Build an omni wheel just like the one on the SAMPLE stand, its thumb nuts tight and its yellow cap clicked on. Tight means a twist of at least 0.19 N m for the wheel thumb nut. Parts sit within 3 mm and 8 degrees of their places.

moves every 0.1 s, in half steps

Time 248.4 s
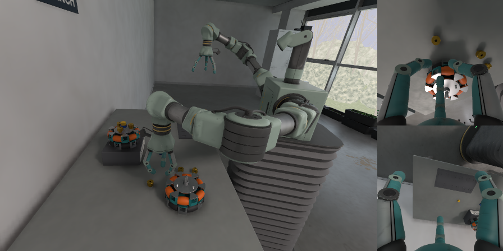C524 R527536566500600500480500402142t500418647i571541647m429541647e593504573 L478604380500600500501500600039t500527646i524486647m476486646e528541331

L440552524500416500500
L458558518501438502500
L474554510499460503500
L491534504
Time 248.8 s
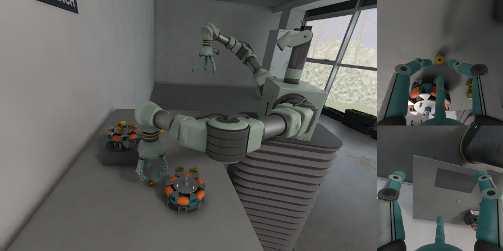C524 R527537566500600500480500402142t500418647i571541647m429541647e593504573 L469614384501600500460501592039t500527646i524486647m476486646e522547338

L498514501
L502500499501498502500
L502498499
hold
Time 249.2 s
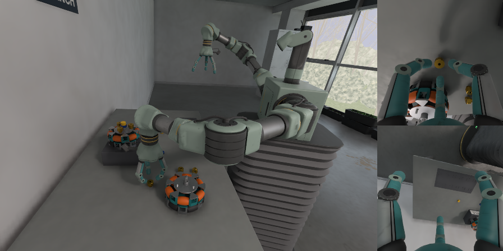C524 R528536566500600500480500402142t500418647i571541647m429541647e593504573 L469616384500600499458500591039t500527646i524486647m476486646e522548338

L502502499
L502512499
L503526496502500499500
L503534496
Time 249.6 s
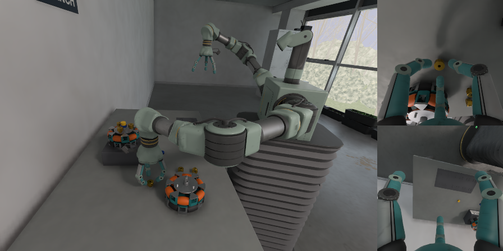C524 R527537566500600500480500402142t500418647i571541647m429541647e593504573 L468618384500600500457500590039t500527646i524486647m476486646e522550338

L503536496
L502524499
hold
hold
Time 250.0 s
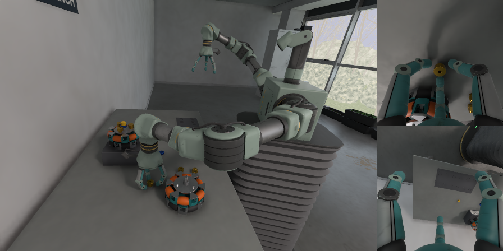C524 R527536566500600500480500402142t500418647i571541647m429541647e593504573 L468623384500600500457500590039t500527646i524486647m476486646e522552338

hold
Lt500495500i496502500m504502500
hold
Li496502500m504502500
Lt500495500i496503500m504502500
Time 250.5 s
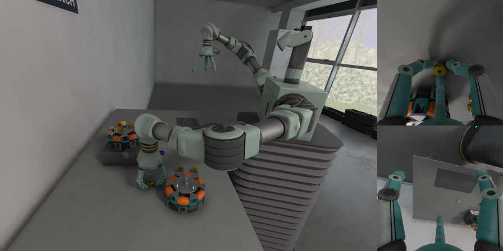C524 R527536566500600500480500402142t500418647i571541647m429541647e593504573 L468623384500600500457500590030t500523646i520488647m480488646e522552338

Li496503500m504502500
Lt500495500i496503500m504502500
Lt500495500i495502500m504502500
Lt500495500i499500500m504502500
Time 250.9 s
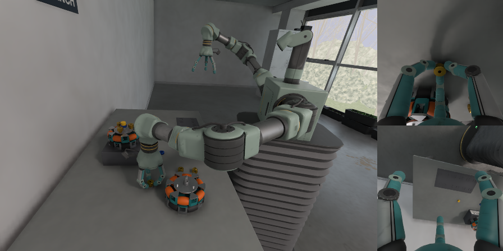C524 R527536566500600500480500402142t500418647i571541647m429541647e593504573 L468623384500600500457500590022t500518647i517490647m483490647e522552338

Lt500499499i498501499m501501499
Lt500495497i492505496m507505496
Lt500490495i485509492m513508493
Lt500491496i487508493m511506494
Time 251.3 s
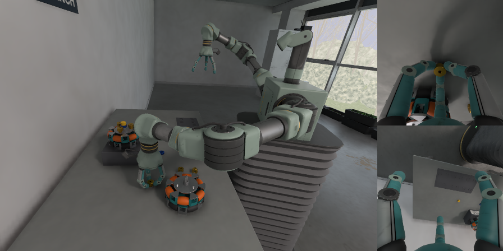C524 R527536566500600500480500402142t500418647i571541647m429541647e593504573 L468623384500600500457500590019t500517646i516491646m484491646e522552338

Li489507494
hold
Lm510505495
Li489508494
hold
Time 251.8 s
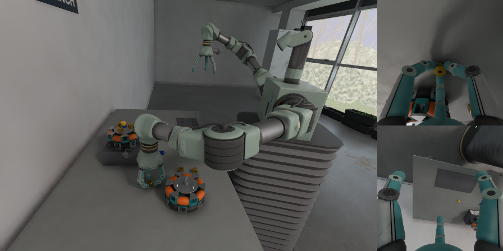C524 R527536566500600500480500402142t500418647i571541647m429541647e593504573 L468623384500600500457500590019t500517646i516491646m485491646e522552338

hold
hold
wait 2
L504478498
L507458497500492500500
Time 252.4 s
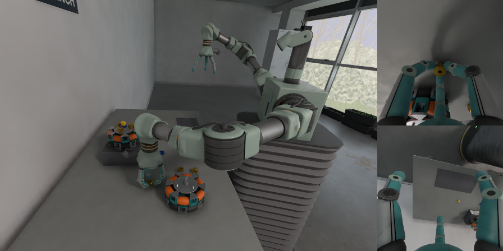C524 R527537566500600500480500402142t500418647i571541647m429541647e593504573 L469621384500600500457500590019t500517646i516491646m485491646e522552338

L521438488500470500500
L534430479500444500500
L547426469500422500500t500490495i488509493m512506494
L554428464500408500500t500488495i486510492m513506494
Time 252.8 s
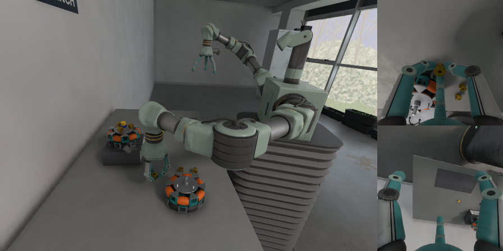C524 R527536566500600500480500402142t500418647i571541647m429541647e593504573 L474610380500600500430500571019t500517646i516491646m485491646e526547333

L559434461500402500500t500487494i484511491m515507493
L560440463500402500500
L560450463499402498500
L558458464499402498500
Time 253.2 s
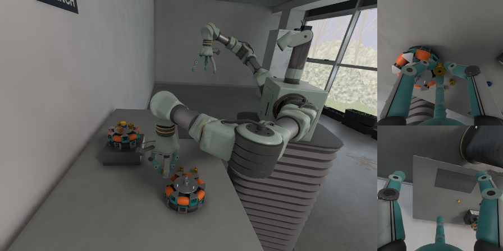C524 R527536566500600500480500402142t500418647i571541647m429541647e593504573 L484600374500600500402499521019t500517646i516491646m486491646e534545325

L558472464499402498500
L554486465500406500500
L546504471500422500500m513508493
L536514478500440500500
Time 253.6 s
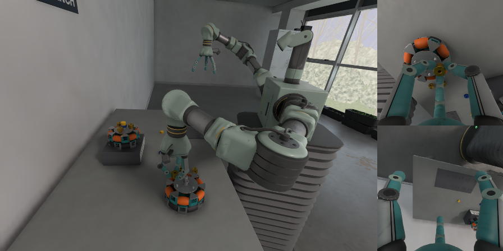C524 R527536566500600500480500402142t500418647i571541647m429541647e593504573 L493599368499600500405499469019t500517646i516491646m485491646e542546318

L523512487499464498500
L510506493
hold
hold
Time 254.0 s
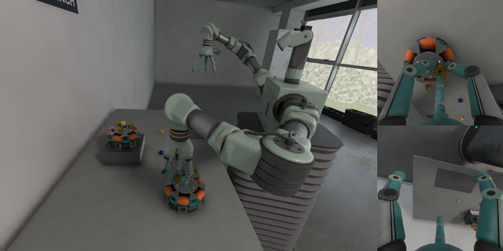C524 R527536566500600500480500402142t500418647i571541647m429541647e592504573 L494600367500600500409500458019t500517646i516491646m485491646e544547317

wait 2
L505498502
L506502504501500502500
L506506504
L503508501
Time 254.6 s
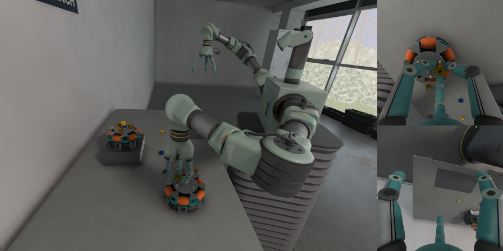C524 R527536566500600500480500402142t500418647i571541647m429541647e593504573 L495601367500600500409500458019t500517646i516491646m485491646e544548317

L502508499e497498504
L502508499e498498501
L502510499
L503510501
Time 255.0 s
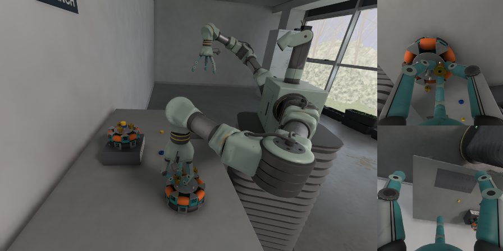C524 R527536566500600500480500402142t500418647i571541647m429541647e593504573 L495603367500600500409500458019t500517646i516491646m485491646e544548316

L503510501
L503510501
hold
hold
